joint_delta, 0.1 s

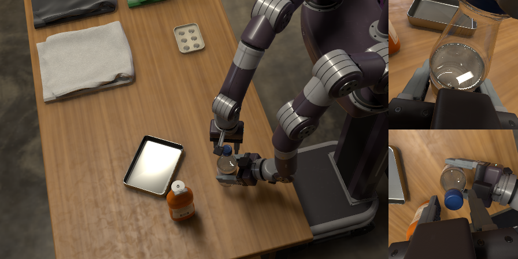R joints -39 63 9 67 0 40 149, 456 129 204, 0 0 -100, -94 35 0, 48. L joints 11 67 66 53 -44 -64 -4, 462 126 69, 71 -50 -50, -57 -82 1, 67. Torso joints 882. Camera 689 950 1668, -9 -53 -85, -97 25 -5

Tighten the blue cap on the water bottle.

R500501499498500502485500 L500499500500501500499496
